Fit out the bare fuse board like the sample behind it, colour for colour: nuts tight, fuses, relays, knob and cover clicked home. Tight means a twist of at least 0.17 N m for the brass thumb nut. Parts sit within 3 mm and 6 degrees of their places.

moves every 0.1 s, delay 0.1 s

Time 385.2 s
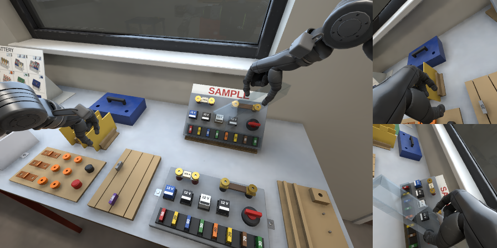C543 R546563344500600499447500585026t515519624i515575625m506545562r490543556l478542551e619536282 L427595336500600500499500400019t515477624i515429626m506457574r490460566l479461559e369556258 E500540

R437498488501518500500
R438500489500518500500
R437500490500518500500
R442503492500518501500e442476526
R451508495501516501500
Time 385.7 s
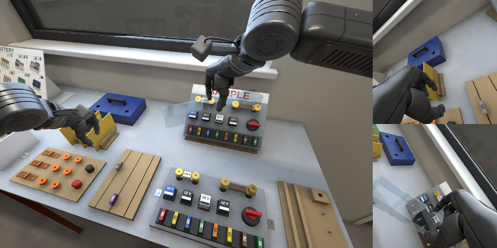C543 R515564339500600500474500597026t515519624i515575625m506545562r490543556l478542551e596523297 L427595336500600500499500400019t515477624i515429626m506457574r490460566l479461559e369556258 E500540

R465514496501513501500
R479517497500509500500
R491520498500505500500
R498522499500504500500
R500524499500503501500
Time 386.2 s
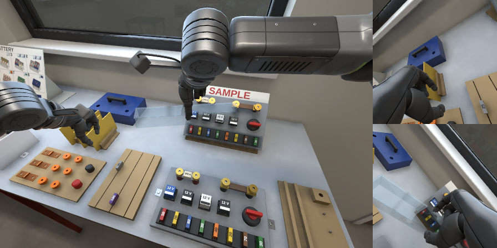C543 R502571338500600500491500600026t515519624i515575625m506545562r490543556l478542551e584522302 L427595336500600500499500400019t515477624i515429626m506457574r490460566l479461559e369556258 E500540

R500524499500503501500
R500524499500503500500e495507505
R500524499500503500500
R501523499500503500500
R501524498500503500500
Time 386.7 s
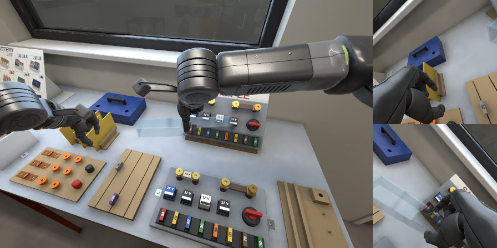C543 R502584338500600500496500600026t515519624i515575625m506545562r490543556l478542551e582527305 L427595336500600500499500400019t515477624i515429626m506457574r490460566l479461559e369556258 E500540

R502524498500503500500
R501523498500503500500
R500520499
R500515499
R501509500
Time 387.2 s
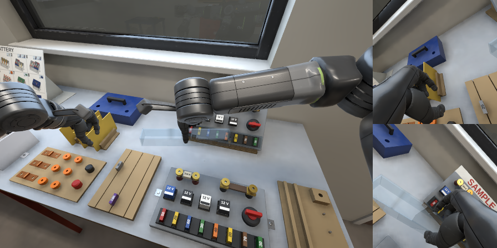C543 R502595338500600500500500600026t515519624i515575625m506545562r490543556l478542551e580533307 L427595336500600500499500400019t515477624i515429626m506457574r490460566l479461559e369556258 E500540

hold
hold
R501499499
hold
B499500499
B492501493
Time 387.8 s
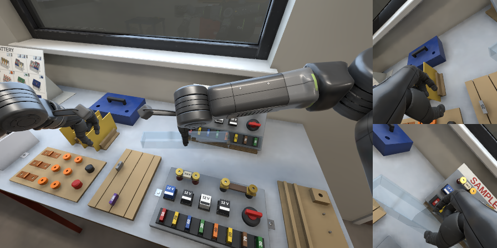C543 R502597338500600500500500600026t515519624i515575625m506545562r490543556l478542551e580534308 L427595336500600500499500400019t515477624i515429626m506457574r490460566l479461559e369556258 E500540

B479503481
R501497496 B464505468
B451506458
B443508451
B440509448
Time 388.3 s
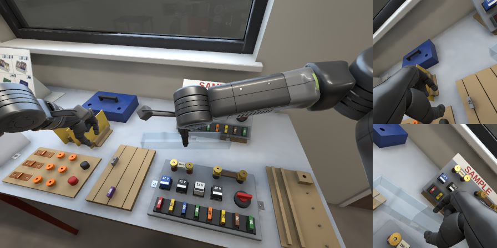C543 R502597337500600500500500600026t515519624i515575625m506545562r490543556l478542551e581533301 L427595334500600500499500400019t515477624i515429626m506457574r490460566l479461559e369556255 E500540

B443509450
B451507456
B462505465
B477503479
hold
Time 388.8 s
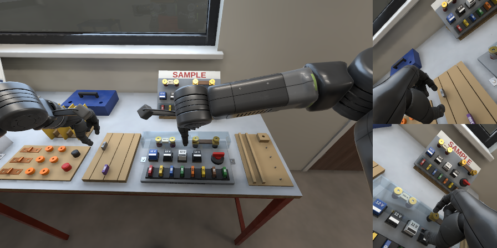C543 R502597339500600500500500600026t515519624i515575625m506545562r490543556l478542551e580534308 L427594336500600501499501400019t515477624i515429626m506457574r490460566l479461559e369556260 E500540

hold
hold
hold
hold
hold
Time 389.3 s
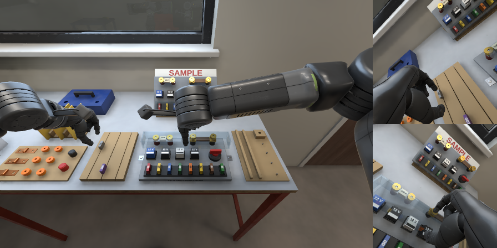C543 R502597338500600500500500600026t515519624i515575625m506545562r490543556l478542551e580534307 L427595336500600500499500400019t515477624i515429626m506457574r490460566l479461559e369556257 E500540

hold
hold
hold
hold
hold
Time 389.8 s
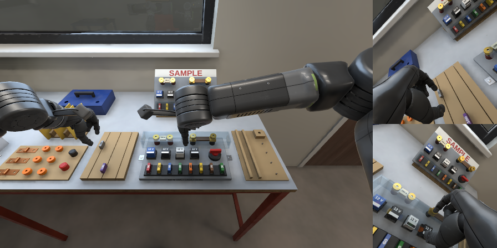C543 R502597338500600500500500600026t515519624i515575625m506545562r490543556l478542551e580534308 L427595336500600500499500400019t515477624i515429626m506457574r490460566l479461559e369556258 E500540

R501502487
R501507475
R501511465
R501514463
R500517471
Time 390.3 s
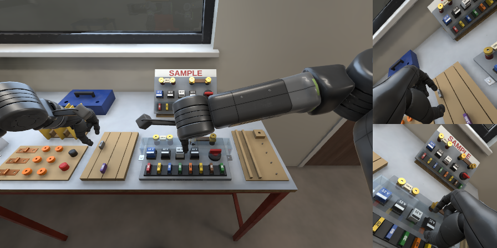C543 R502600329500600500500500600026t515519624i515575625m506545562r490543556l478542551e579535308 L427595336500600500499500400019t515477624i515429626m506457574r490460566l479461559e369556258 E500540

R500518482e493507504
R500515492500500500500e493506503
R501512497e496504502
R501507499
hold
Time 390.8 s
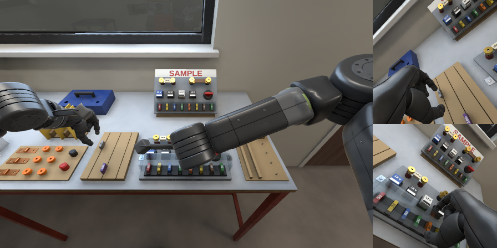C543 R501608323500600500500500600026t515519624i515575625m506545562r490543556l478542551e577538310 L427595336500600500499500400019t515477624i515429626m506457574r490460566l479461559e369556258 E500540

hold
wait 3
R502499500
hold
hold
hold
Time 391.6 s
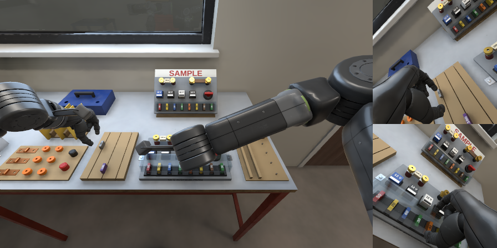C543 R502609323500600500500500600026t515519624i515575625m506545562r490543556l478542551e577538310 L427595336500600500499500400019t515477624i515429626m506457574r490460566l479461559e369556258 E500540

hold
R501499499
R500501499
R500503499
R501505499
R502506499
R502506499
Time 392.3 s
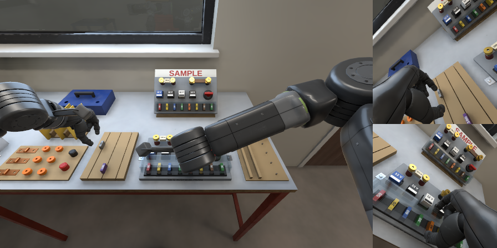C543 R502611323500600500500500600026t515519624i515575625m506545562r490543556l478542551e577539310 L427595336500600500499500400019t515477624i515429626m506457574r490460566l479461559e369556258 E500540

R501506499
R501506498
R501506498
R501505499
R500505499
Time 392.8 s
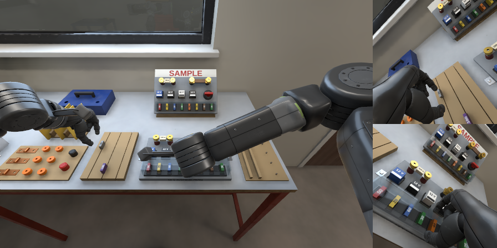C543 R502614323500600500500500600026t515519624i515575625m506545562r490543556l478542551e577542311 L427595336500600500499500400019t515477624i515429626m506457574r490460566l479461559e369556258 E500540

R500505499
R501506499
R501506499
R501506499
R501506499
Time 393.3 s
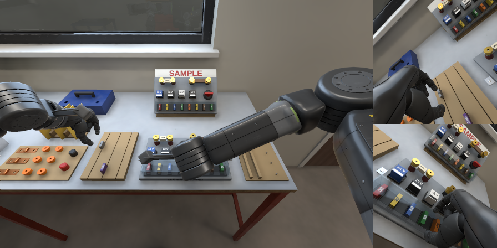C543 R501617323499600500500500600026t515519624i515575625m506545562r490543556l478542551e576544311 L427595336500600500499500400019t515477624i515429626m506457574r490460566l479461559e369556258 E500540

R501506499
R501508498
R501510498
R501499500500500500500
hold
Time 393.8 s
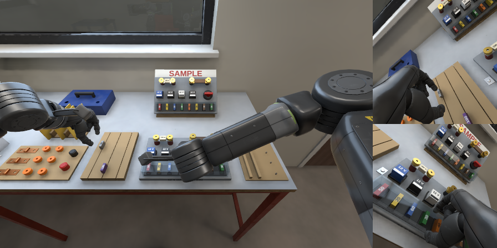C543 R501617323499600501500499600025t514520624i515575625m506545562r490543556l478542551e575545312 L427595336500600500499500400019t515477624i515429626m506457574r490460566l479461559e369556259 E500540

hold
R501500499
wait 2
R501500499t502524494i503477494
R502498499t501511498i501489498
R502489498t500499500i500501500
R503477498
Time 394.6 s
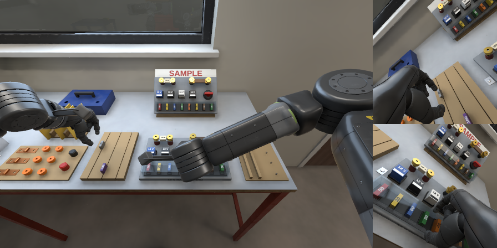C543 R501617323499600501500499600026t515519624i515576625m506545562r490543556l478542551e576544311 L427595336500600500499500400019t515477624i515429626m506457574r490460566l479461559e369556258 E500540

R510462499500500500500t500498500i500501500
R521457500t500495500i500503500m500499502r500499501l500499501e526474487
R538464500t500492500i500506500m500499505r500497503l500500503e542476480
R551475499t500494500i500504500m500499506r500498506l500499504
R558484497m500500506l501497504
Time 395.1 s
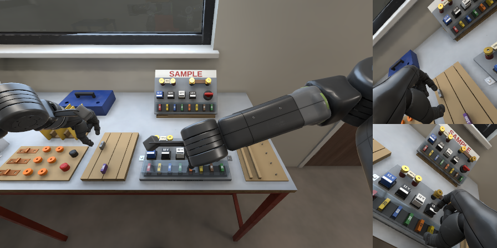C543 R511602323499600501500499600034t515513624i515581625m506544566r490541558l478541553e591535304 L427595336500600500499500400019t515477624i515429626m506457574r490460566l479461559e369556259 E500540

R558484498m500500506r500500503l501498504
R558485498499500499500m500500505r500500502e557499458
R558486499r500500502l500500503
R559486499r500500502
R560486499m500500501r500500502
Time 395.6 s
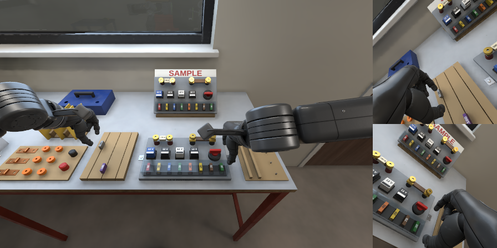C543 R538594322500600500500500600037t515511624i515582625m506544573r490540563l478539558e619536283 L427595336500600500499500400019t515477624i515429626m506457574r490460566l479461559e369556258 E500540

R559485499r500500502
R556484498
R546486499
R533490500
R517495501
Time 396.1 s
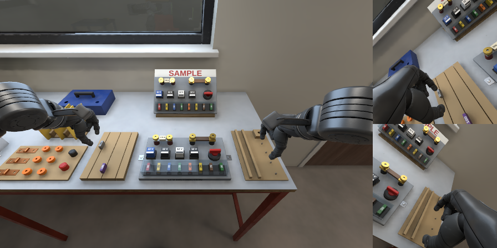C543 R564588322500600500500500600037t515511624i515582625m506544574r490540566l478539559e634544259 L427595336500600500499500400019t515477624i515429626m506457574r490460566l479461559e368556258 E500540

R506497501
Rl501500500
hold
hold
hold
